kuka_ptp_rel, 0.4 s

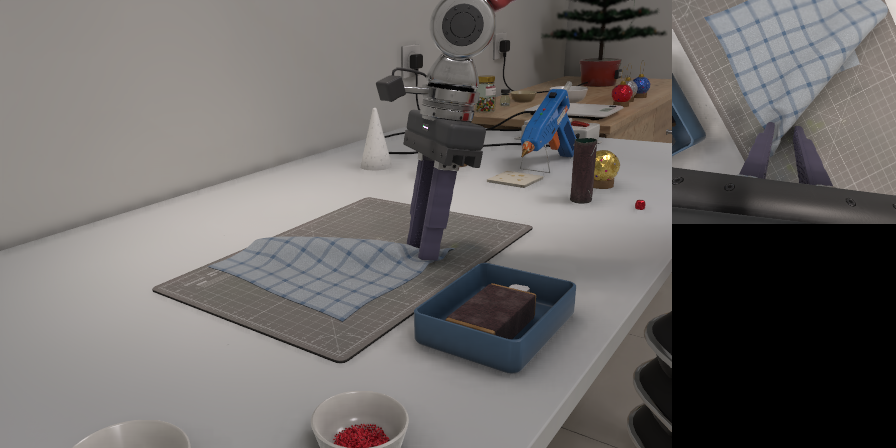R joints 10 33 109 7 28 -26, 590 -81 19, 18 3 -98, 17 -99 0, 29. Camera 770 669 314, -9 -94 -32, -99 11 -5

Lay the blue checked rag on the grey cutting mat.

PTP_REL {A1 0.33, A2 -3.27, A3 -2.32, A4 -1.18, A5 6.11, A6 -2.99}
GRIP(29.7)
